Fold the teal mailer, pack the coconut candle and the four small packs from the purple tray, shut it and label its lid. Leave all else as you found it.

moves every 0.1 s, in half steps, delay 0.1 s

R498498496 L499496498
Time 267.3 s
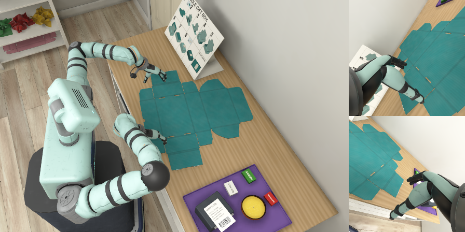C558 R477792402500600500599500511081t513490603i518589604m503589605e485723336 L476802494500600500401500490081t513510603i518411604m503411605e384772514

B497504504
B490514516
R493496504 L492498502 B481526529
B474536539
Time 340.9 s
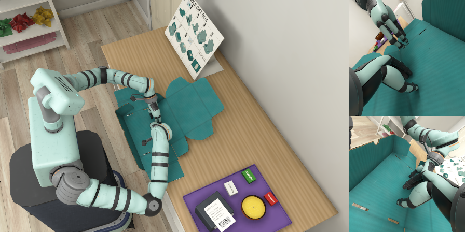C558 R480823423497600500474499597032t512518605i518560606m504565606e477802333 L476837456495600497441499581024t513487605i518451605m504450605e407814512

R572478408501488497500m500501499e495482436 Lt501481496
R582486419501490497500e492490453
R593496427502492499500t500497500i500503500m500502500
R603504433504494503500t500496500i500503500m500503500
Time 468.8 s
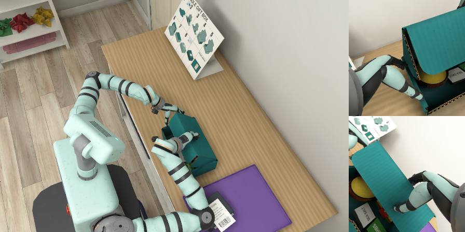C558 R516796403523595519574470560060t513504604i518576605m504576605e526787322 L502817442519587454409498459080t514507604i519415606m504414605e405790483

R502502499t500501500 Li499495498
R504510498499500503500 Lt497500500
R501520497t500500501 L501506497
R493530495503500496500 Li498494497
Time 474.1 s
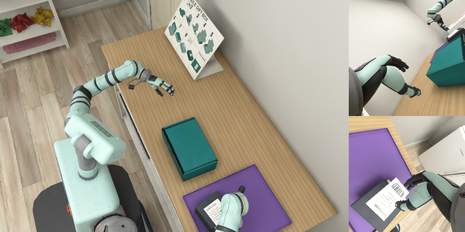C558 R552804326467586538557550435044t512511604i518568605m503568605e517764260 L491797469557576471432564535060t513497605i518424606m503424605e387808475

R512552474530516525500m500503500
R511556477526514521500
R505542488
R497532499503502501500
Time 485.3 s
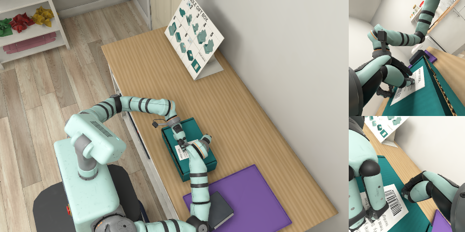C558 R534816412492598520565490575000t513540601i517547604m504541602e521804317 L510816405528585454457553573006t509470604i518451605m504451605e427816467

hold
Lt508510502
L499508494t508512503
Lt509512503
R494490492 Lt509513503
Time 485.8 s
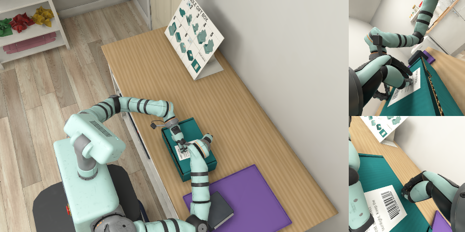C558 R534816413492598520565490575000t514540601i517547604m504541601e521804317 L509816404528585454457553573004t509468603i518451605m504451605e426817467

R481480485 Lt509513503
R467482479 Lt509514503
R457490477 Lt508515503
R453498477t499491503i501500501m500504502 Lt507516503
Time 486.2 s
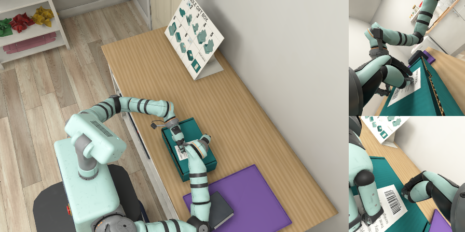C558 R529814410492598520565490575000t514540601i517547604m504543603e522804315 L510816404528584454457554573003t513467603i518451605m504451605e426817467

R453504477t500496502i500501501m500502502
R468512485t500503499i500497499m500500501 Lt505517503
R486520494t500496502i500500501m500502501 Lt504518504
R502514499 L495508494
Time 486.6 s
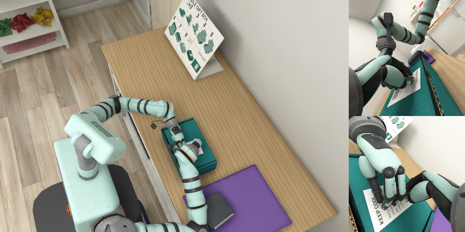C558 R521816406492598520565489575000t513537603i517547604m504545604e521806312 L509816404528584454457554573004t515468603i518451605m504451605e426817467

R513510503 L492508493t502519504
R521508507t499495501m500505503 L493508490
R525510510t498496501 L494510492t502519503
R528510511t496498500m500505502 L494512492
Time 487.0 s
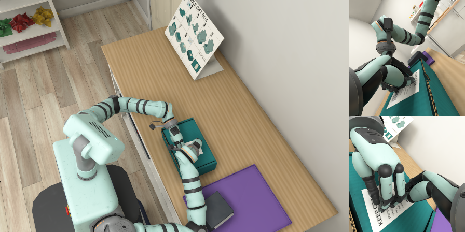C558 R523816407492598520565490575003t516531605i518547606m504545604e521806313 L508816403528584454457554573006t513469604i518451605m504451605e426817467

R527510509t495500499 L494512492
R525512510t493501499 L493512490
R524512508t493503499m499504502 L493510490
R519510506t492504499 L496510491
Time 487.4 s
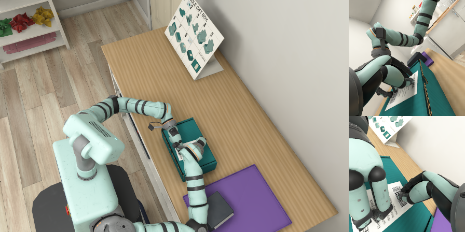C558 R528816409491598520565490575007t516528605i518547606m504547605e521804315 L506816402528585454457553573005t511469604i518451605m504451605e425817467

Rt492504499 Lt507519502
Rt492504499
Rt493504499m500504502
R505508497t494503499 L499508498t508518503
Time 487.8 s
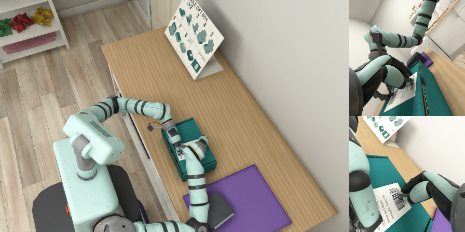C558 R529816410492598520565490575003t512531604i518547606m503547605e522804315 L506816401528585454457553573006t511470603i518451605m504451605e425817467

R506488495 L496488504
R505460488t497498500i500502500m500506503 L491464513501498502500t508522502i500495500m500495500
R504442469499500498500t502491500i500507499m500508500 L485454537500494500500t503519501i500494501m500494501
R504440445496498496500t505496501i500501500m500499499 L473454563502490499500t497499500i500496500m500497500
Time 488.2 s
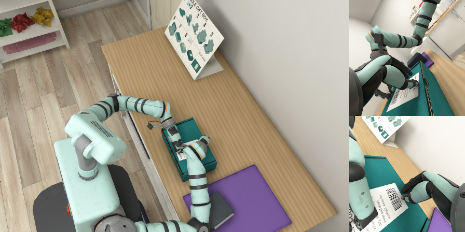C558 R531811408492598520565490575004t507533604i518548606m503552607e524800313 L506812404528585455456553573025t519487606i518450605m503449605e423813471

R508446422494496492500t505492501i500505500m500502498 L464462585503488501500t494493499i500494500m500494500
R512450407491496491500t503497500i500502500m500499499 L462470598502486504500t494488499i500497500m500497500
R515452401488496490500t501492500i500508500m500506499e512466427 L463474604502484504500t496497498i500492500m500492500e430470522
R517452400488496490500t500499500i500501500m500501500 L462474606504484503500t498497499i500498500m500498500e432472516
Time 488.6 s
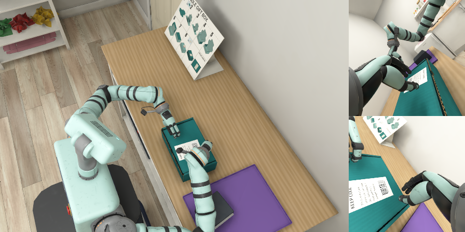C558 R533800390498599515563490577015t512526604i518553605m503553605e527792298 L498804424531586459448551568026t514482605i518444605m503444605e408805478

R517452400488496490500t500494500i500506500m500505500 L462476606504484504500t499504499i500493500m500493500
R516454402489496492500t500491500i500509500m500509500 L460476607504482504500t500501500i500498500m500498500
R511468436493498495500t500485500i500515500m500515500 L460474607504482503500t500506500i500493500m500493500
R504486476t500482500i500517500m500518500 L463474601504484503500t500511500i500490500m500490500
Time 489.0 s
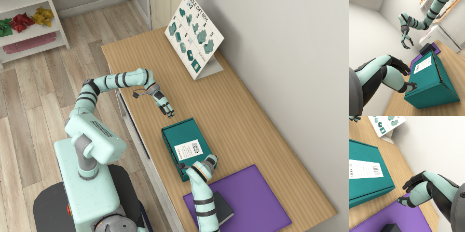C558 R536790369505600508560491579035t512516605i518563606m503563605e527784283 L489798451535587466438549561033t512484605i518438605m503438605e394798480

Rt500481500i500518500m500518500 L477482565t500516500i500485500m500485500
R500500500t501481499i500518499m500518500 L490492525t500518500i500482500m500482500
Rt501486499m500513500 L497498504501498502500t500518499i500485500m500482500
Ri500507499 Lm500488500
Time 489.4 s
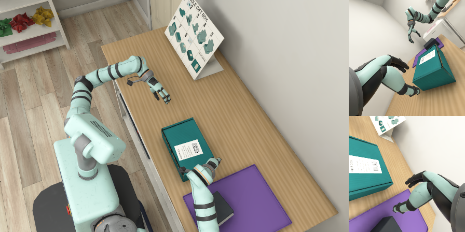C558 R536790369505600507560492580074t513497604i518583605m503583606e527784282 L487796460535588468435548559067t512500605i518421606m503421606e391795481

Li500495499
Ri500501500
L499498498
hold
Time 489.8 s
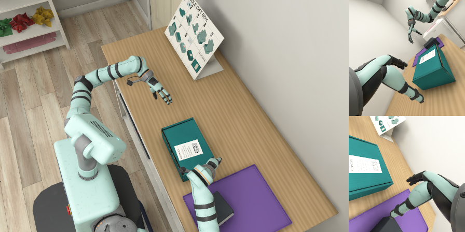C558 R536790369505600507560492580081t513491604i518588605m503587606e527784282 L486796460535588469434547559081t512509604i518415606m503412606e391795481

hold
hold
hold
Li500497499
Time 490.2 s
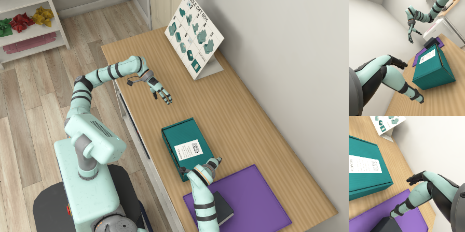C558 R536790369505600507560492580081t513491604i518588605m503587606e527784282 L487796460535588469434547559081t512509604i518415606m503412606e391795481

hold
hold
hold
hold
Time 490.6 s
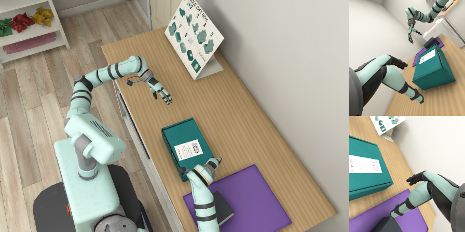C558 R536790369505600507560492580081t513491604i518588605m503587606e527784282 L487796460535588469434547559081t512509604i518415606m503412606e391795481

done
